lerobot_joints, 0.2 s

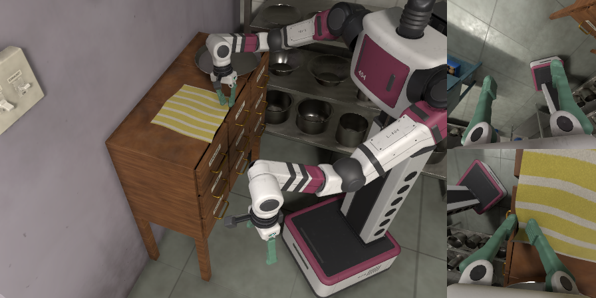R joints 21 50 78 -121 104 -39, 419 -362 915, -2 19 -98, 62 -77 -16, 18. L joints 52 6 62 11 -112 13, 562 212 935, 0 0 -100, 0 -100 0, 100. Torso joints 797. Camera 813 621 1818, -24 -63 -74, -92 38 -3
{"right_j1.pos": 21.4, "right_j2.pos": 50.0, "right_j3.pos": 78.1, "right_j4.pos": -120.5, "right_j5.pos": 104.3, "right_j6.pos": -38.8, "right_grip.pos": 18, "left_j1.pos": 52.4, "left_j2.pos": 6.2, "left_j3.pos": 62.0, "left_j4.pos": 11.1, "left_j5.pos": -111.9, "left_j6.pos": 13.0, "left_grip.pos": 100, "t1.pos": 797.4}

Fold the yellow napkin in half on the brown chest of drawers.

{"right_j1.pos": 21.8, "right_j2.pos": 50.1, "right_j3.pos": 77.4, "right_j4.pos": -120.6, "right_j5.pos": 104.3, "right_j6.pos": -39.2, "right_grip.pos": 23, "left_j1.pos": 52.3, "left_j2.pos": 6.3, "left_j3.pos": 62.1, "left_j4.pos": 11.1, "left_j5.pos": -111.9, "left_j6.pos": 13.0, "left_grip.pos": 100, "t1.pos": 797.4}
